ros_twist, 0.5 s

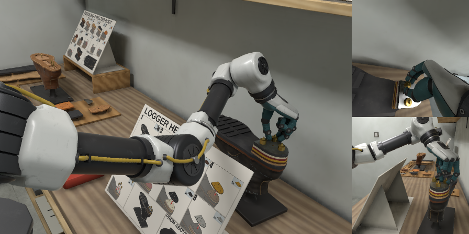R 523 -625 237, 0 0 -100, 26 -97 0, 14, tips 14 31 124, 24 60 125, 6 60 125, -10 41 57, -22 42 51. Base. Camera -270 -427 658, 89 9 -44, 12 -99 4

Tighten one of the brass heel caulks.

twist: {linear: {x: 0.000, y: 0.000, z: -0.001}, angular: {x: 0.00, y: 0.00, z: 1.72}}
gripper: {position: 0.020}
thumb: {thumb_x: 0.000, thumb_y: 0.000, thumb_z: 0.000}
index: {index_x: 0.000, index_y: 0.000, index_z: 0.000}
middle: {middle_x: 0.000, middle_y: 0.004, middle_z: 0.000}
ring: {ring_x: 0.000, ring_y: -0.002, ring_z: 0.008}
little: {little_x: 0.001, little_y: -0.003, little_z: 0.009}
cmd_vel: {linear: {x: 0.000, y: 0.000}, angular: {z: 0.000}}
